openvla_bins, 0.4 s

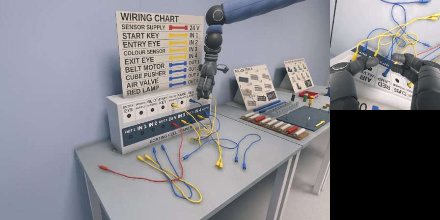R 202 -66 967, -4 92 39, -48 32 -82, 29, tips 0 -27 159, 15 25 160, -15 25 160. Base. Camera 493, -1 -93 -36

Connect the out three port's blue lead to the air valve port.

91 163 68 126 44 92 53 128 128 128 128 128 128 128 128 128 128 128 128
